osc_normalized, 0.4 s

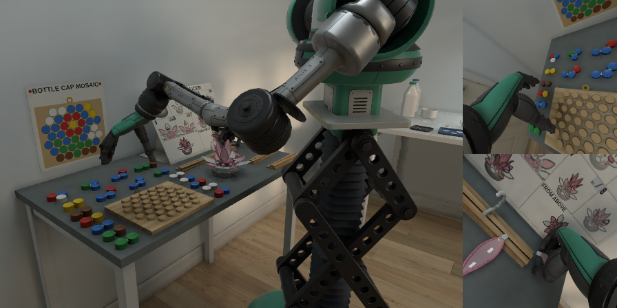R 284 -603 1, 3 -2 -100, 92 -38 4, 9, tips 17 30 106, 18 64 108, 7 44 74, -10 40 66, -21 39 59. L 550 14 166, 0 0 -100, -100 0 0, 96, tips 15 12 123, 21 -106 124, 4 -106 125, -13 -107 122, -28 -104 102. Base. Camera 279 882 476, 0 -95 -32, -100 0 1

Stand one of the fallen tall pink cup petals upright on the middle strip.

[0.002, 0.001, -0.015, 0.000, 0.000, 0.000, 0.82, 0.000, 0.000, 0.000, 0.000, 0.000, 0.000, 0.000, 0.000, 0.000, 0.000, 0.000, 0.000, 0.000, 0.000, 0.000, 0.000, 0.000, 0.000, 0.000, 0.000, 0.000, -1.00, 0.000, 0.000, 0.000, 0.000, 0.000, 0.000, 0.000, 0.000, 0.000, 0.000, 0.000, 0.000, 0.000, 0.000, 0.000, 0.000, 0.000, 0.000]
